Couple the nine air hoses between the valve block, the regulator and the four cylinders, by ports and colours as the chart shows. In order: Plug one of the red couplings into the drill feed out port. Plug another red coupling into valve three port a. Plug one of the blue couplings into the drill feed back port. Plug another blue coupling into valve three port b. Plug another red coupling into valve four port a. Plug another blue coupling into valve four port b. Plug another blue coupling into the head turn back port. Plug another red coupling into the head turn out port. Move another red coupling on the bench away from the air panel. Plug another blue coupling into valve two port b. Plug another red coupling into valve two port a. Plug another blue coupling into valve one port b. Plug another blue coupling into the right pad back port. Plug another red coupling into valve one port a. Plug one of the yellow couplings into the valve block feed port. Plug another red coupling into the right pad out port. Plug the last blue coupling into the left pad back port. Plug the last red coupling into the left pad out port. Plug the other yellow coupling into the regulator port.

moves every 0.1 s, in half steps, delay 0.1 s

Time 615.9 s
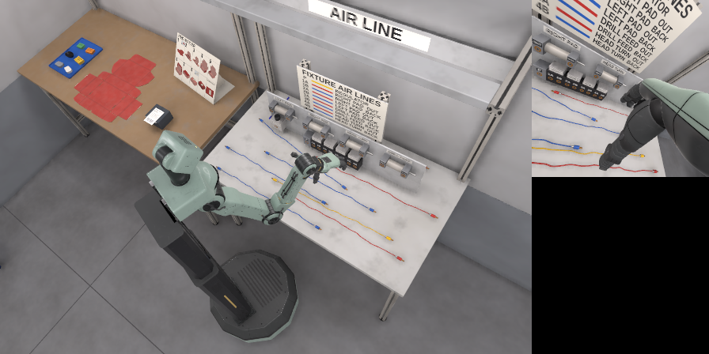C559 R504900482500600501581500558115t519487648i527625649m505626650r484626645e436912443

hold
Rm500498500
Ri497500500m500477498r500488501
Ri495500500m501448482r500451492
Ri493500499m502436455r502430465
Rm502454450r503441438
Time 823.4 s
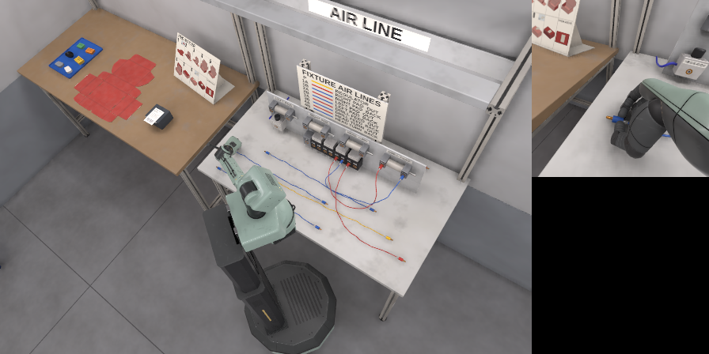C559 R366979583465590527561500579001t523541628i525567630m508554577r487551569e412909468

R502484500
R500484500
R500484500
R500488500
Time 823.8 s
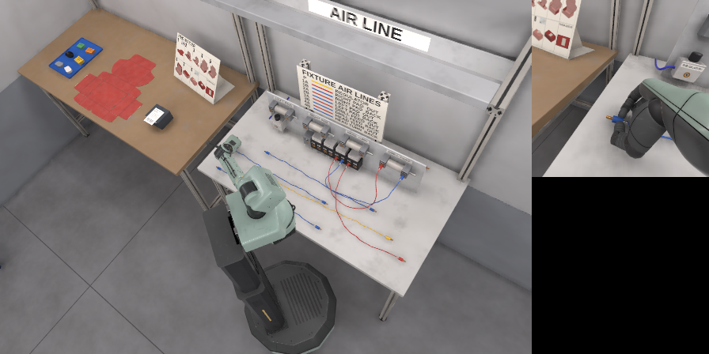C559 R367976583465590527561500579001t523540629i525567631m508554576r487551568e412910467

R500494500
hold
hold
R504492501498502502500
R511482504498506502500
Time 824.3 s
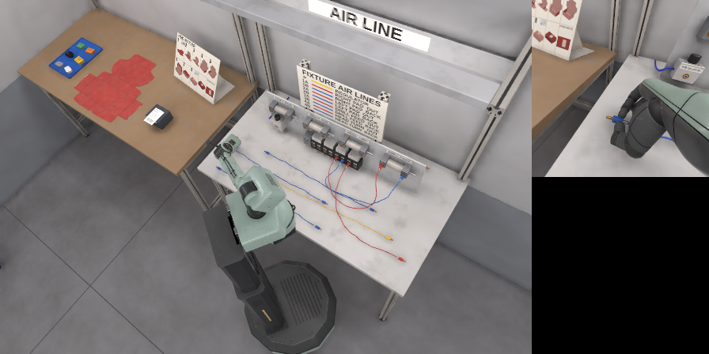C559 R367975583465590527562500579001t523540629i525567631m508554576r487551568e413910467

R520470509498510502500
R528464511499514504500
R539460512497518505500
R546462508497522505500t501505497
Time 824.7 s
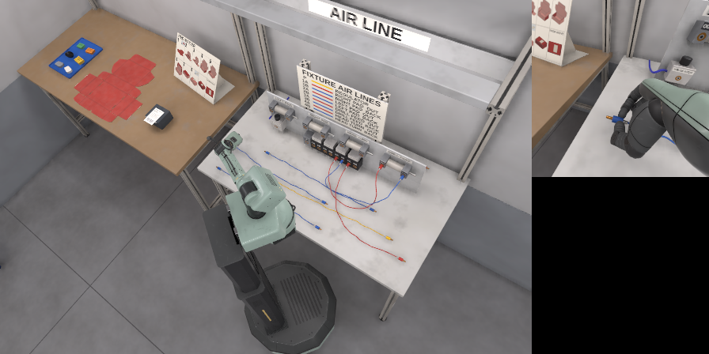C559 R372968585465589529568503573001t523540629i525567631m508554576r487551568e415911468

R554466505497524507500
R559474500495524507500t501507497i501494497
R560478496495524505500t501508497i501493496
R559480492497522505500t501509497i501492496
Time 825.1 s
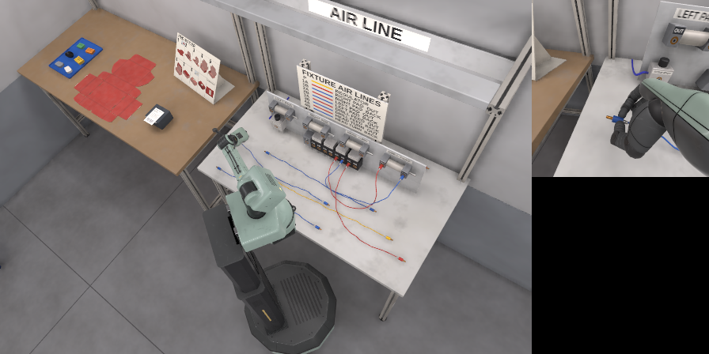C559 R384961586466588533580509559001t523541628i525567631m508554576r487551568e418913468

R563484489497520505500t501510496i501491495
R563486487497520505500t501511495i502490494
R562488485497520505500
R562490483497520505500t501512495i502488494
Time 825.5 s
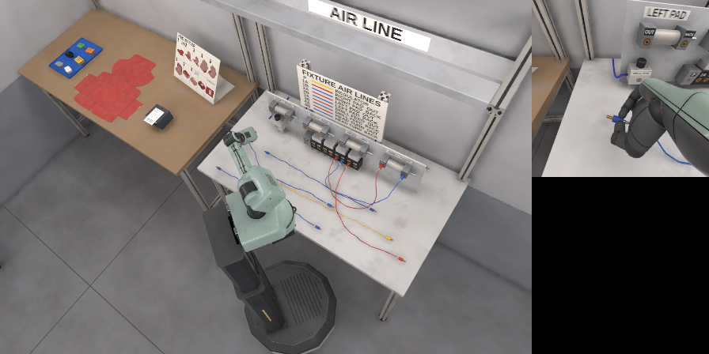C559 R398957583468587537588513545000t523541628i525567630m508554576r487551568e424917466

R560490482495520505500t502512495
R562490481495520505500
R561494477497520505500
R560494473497522505500
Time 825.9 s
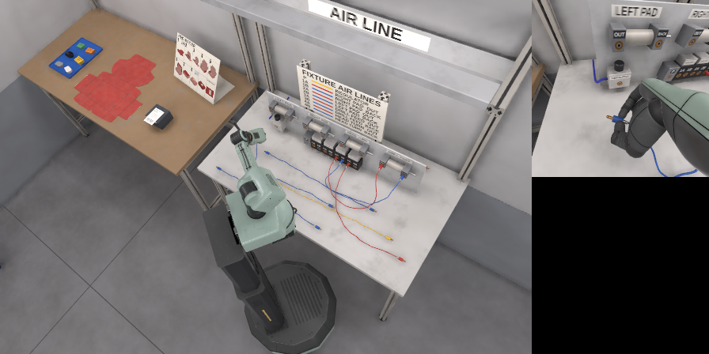C559 R411955579470587539593518531000t523541628i525567631m508554576r487551568e429921464

R558494472497520505500
R556492472499516504500
R556496470499516504500
R558496470499516504500
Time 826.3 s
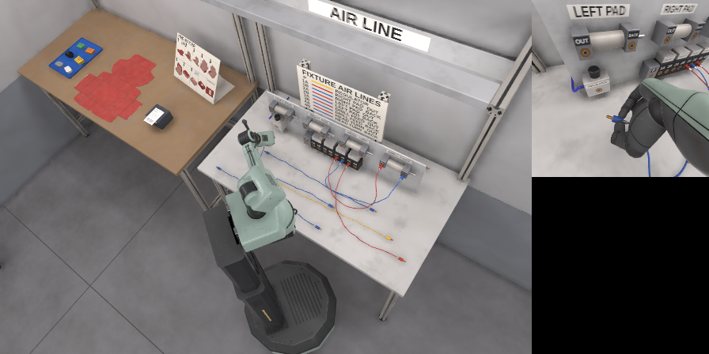C559 R424953573472586542596523517000t523541628i525567631m508554576r487551568e434925460

R557496468499514504500
R555496468501514506500
R555498468501514504500
R555496468499514504500
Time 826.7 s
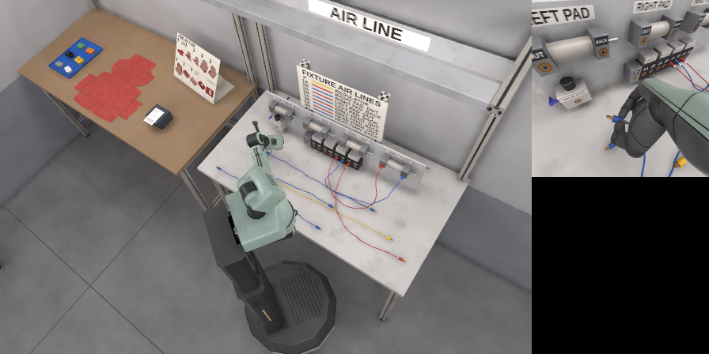C559 R437952566473585546596527506000t523541628i525567631m508554576r487551568e440930455

R555496468499514504500
R557498466499514504500
R555498466501512504500
R555498464501512504500t501508497i502492496r500501499
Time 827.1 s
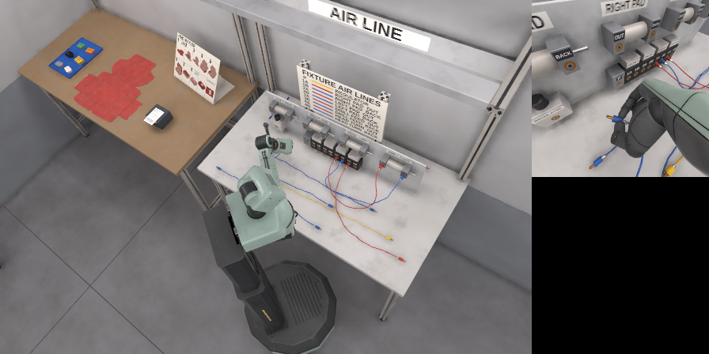C559 R450952558475584548595530496000t523542628i525567631m508554576r487551568e445933450

R555498464499514504500t501507497i501493496m500501499
R555498464499514504500t501505498i501495497
R555496464501514504500t501506497i501493496
R555498464501514504500t501505498i501494497
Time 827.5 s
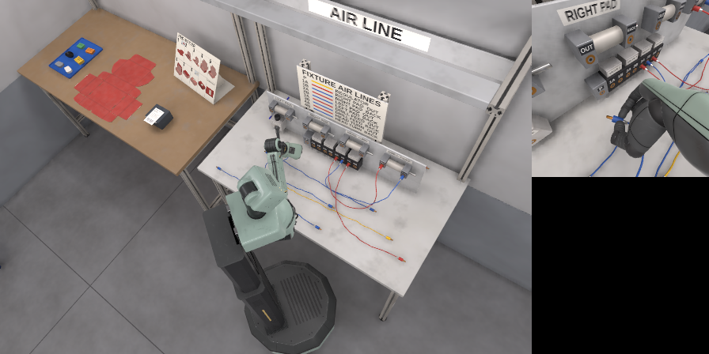C559 R462951550477583551593534487001t523541629i525567631m508555575r487552567e450936445

R555498464499514504500
R553498465499514504500
R555500464501514504500
R555500464501514504500
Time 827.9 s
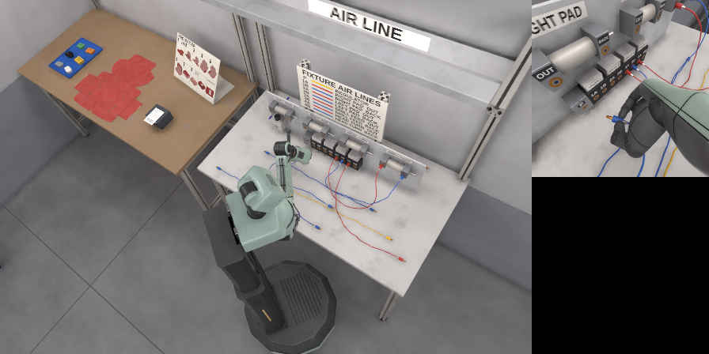C559 R474951542480582554590537477001t523541629i525567631m508555575r487552567e454939441

R552500463499514504500
R553500465499514504500
R553500465501512504500
R552500463501512504500
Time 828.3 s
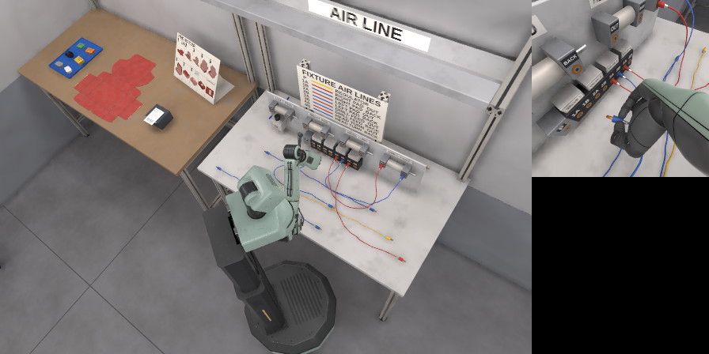C559 R486951534483581556586541468001t523541629i525567631m508555575r487552567e458940437

R552500463500512502500
R552502463500510500500
R552506463500510500500
R552506463502512502500
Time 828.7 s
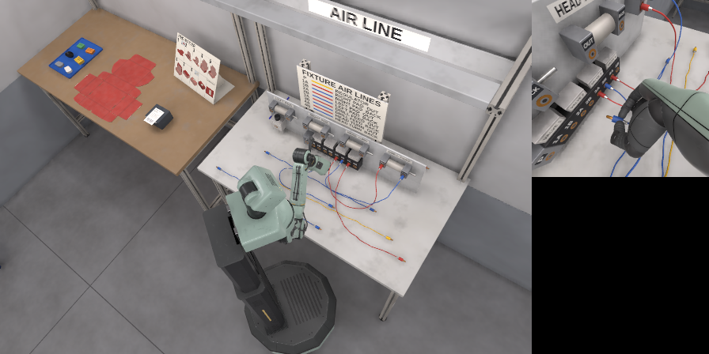C559 R498951526486581557582542461001t523541629i525567631m508555575r487552567e461942432

R552506463502512502500
R552510463500510500500
R552512463500510500500
R550514463502512502500
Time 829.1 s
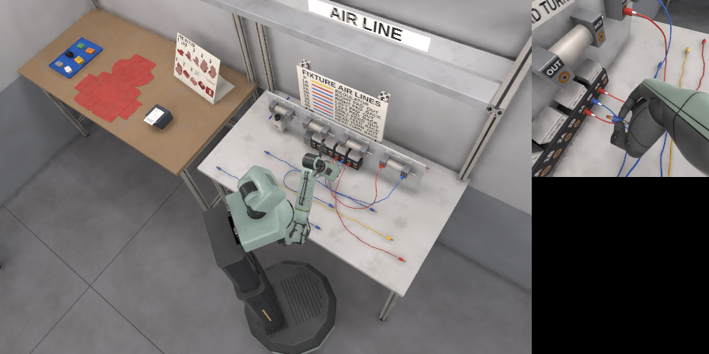C559 R510953517490580560578544455001t523541629i525567631m508555575r487552567e464943427

R549520467502514502500
R548526473500514502500
R548536484500512502500
R547544492502510500500t500506498
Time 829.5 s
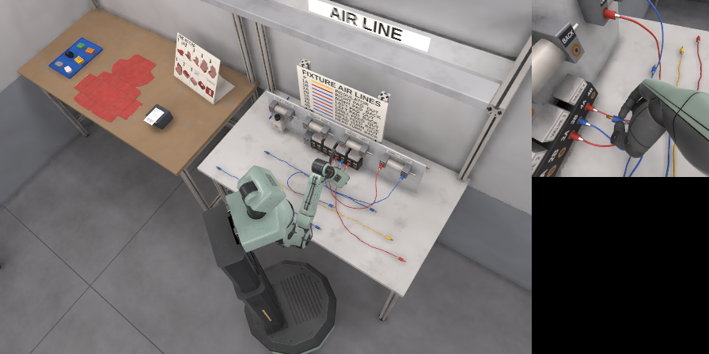C559 R521958511494579561572546448001t523541629i525567631m508555575r487552567e465944423

R545544504502510500500
R541540515500510500500t501507497i502493496m500500501
R537526526500508500500t502509496i502492495
R530512533t502510496i502491495
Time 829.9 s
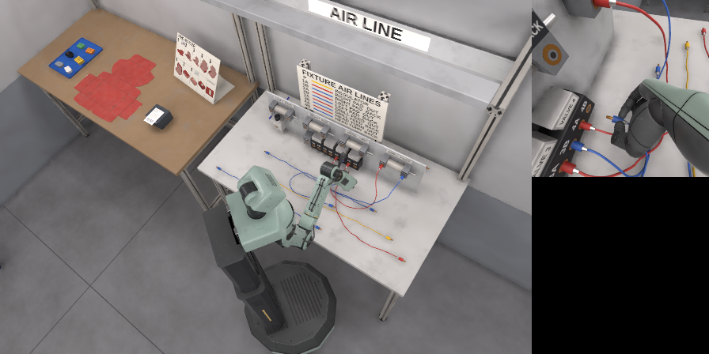C559 R531967512497578562568547444001t523541629i525567631m508555576r487552567e468943425

R521504529t501511495i501489494
R514500522t501512494
R508498511t501510496i502490495
Rt501506497i501493496m500500499
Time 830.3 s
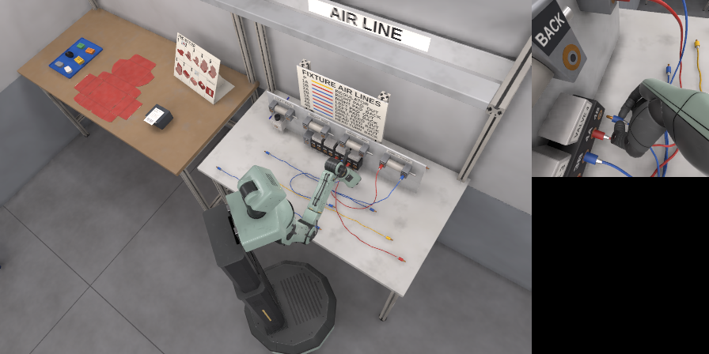C559 R536968518498578563568547443000t523542629i525567631m508555576r487552567e471941429

Rt501505498i501494497
hold
hold
R501502504500498500500t501507497
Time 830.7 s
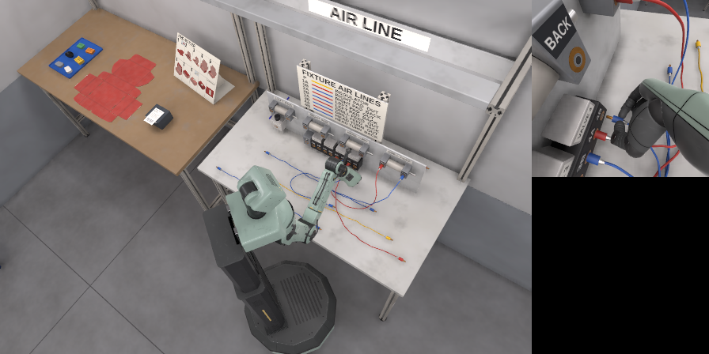C559 R536968518498578563568547443001t523541629i525567631m508555575r487552567e471941429

R505502507500496500500i501493496
R507500507
R505500507500498500500
R503500506
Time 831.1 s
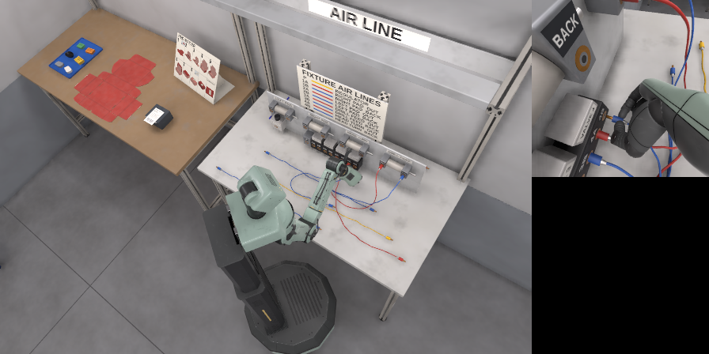C559 R537968520497578562569547445001t523541629i525567631m508555575r487552567e472941430

hold
R502498502
R504500501
R502500502
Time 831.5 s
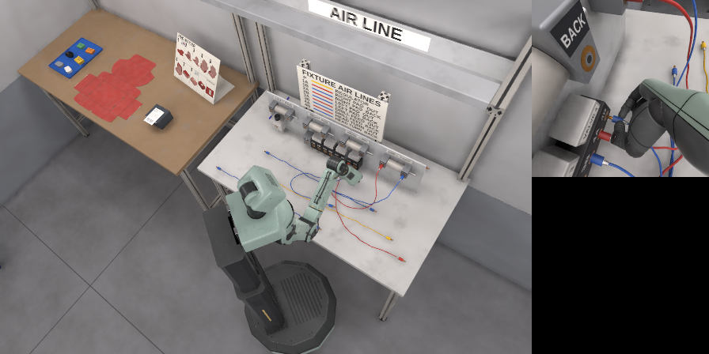C559 R537968520497578562569547445001t523541629i525567631m508555575r487552567e472940431

R502500502
hold
R500498502
R501498504
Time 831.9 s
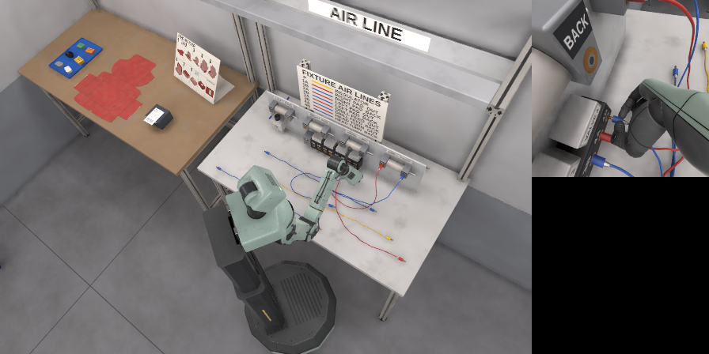C559 R538968521497578562569547445001t523541629i525567631m508555575r487552567e472940431

R503500504
hold
R503500504t501508497i502492496m500500501
Rt501510496i502490495
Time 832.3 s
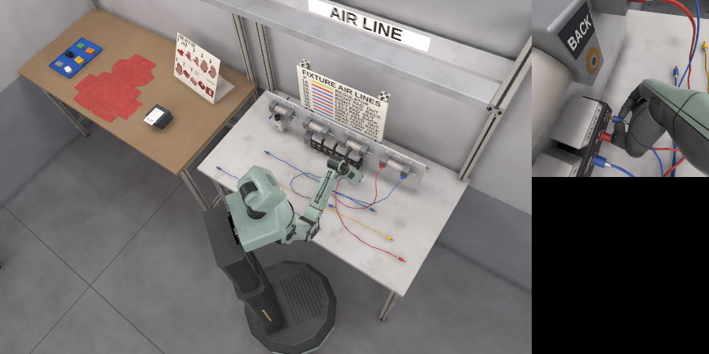C559 R538968521497578562569547445000t523541629i525567631m508555575r487552567e473940431

R500500500t502511495i502489494
Rt502512494i502488493
hold
hold
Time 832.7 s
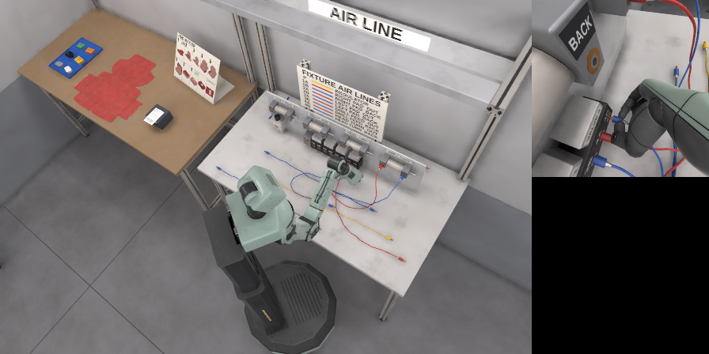C559 R538968521497578562569547445000t523542629i525567631m508555576r487552567e473940431

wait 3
Rt501510495i502490494
R500500502i502489494
Rt501511495
R502498502
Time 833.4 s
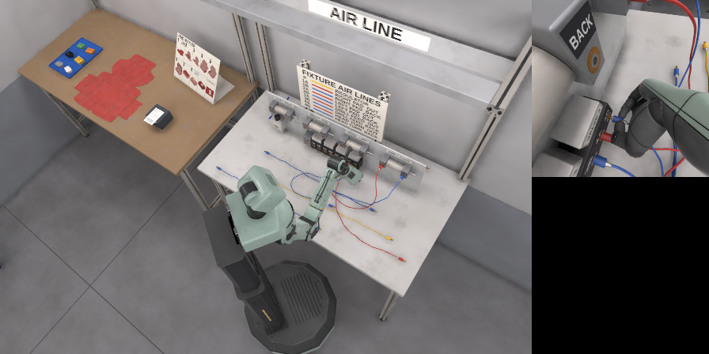C559 R538968521497578562569547445000t523542629i524567631m508555576r487552567e473940431

R503500504t502513493i503487492
R503500504t502516492i503484490
Rt503518490i503482488
R503498506t503520489i502480486
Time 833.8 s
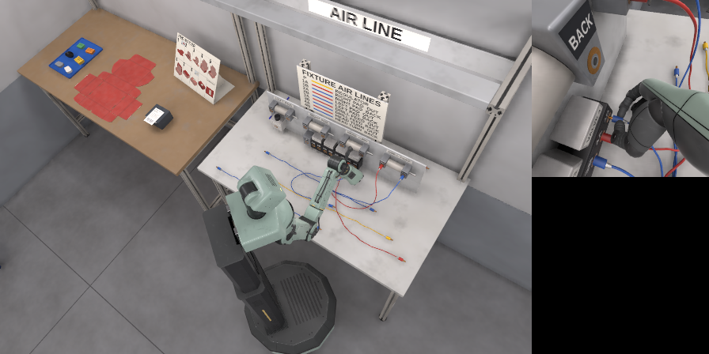C559 R538969521497578562569547445000t523542629i527567631m508555576r487552567e473940432

R503498506t504522487i503478484
R503498506t504523486i504477484
R505500505
R507500507
